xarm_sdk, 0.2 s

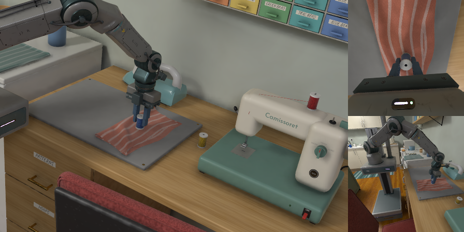R 356 545 53, 0 0 -100, 100 -5 0, 29. Camera 1136 -717 885, -41 78 -47, 84 52 13
arm.set_servo_cartesian([356.2, 544.9, 53.3, -179.8, 0.3, 87.3])
arm.set_gripper_position(222)

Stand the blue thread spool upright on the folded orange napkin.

arm.set_servo_cartesian([356.3, 545.1, 44.8, -179.9, 0.1, 87.3])
arm.set_gripper_position(176)
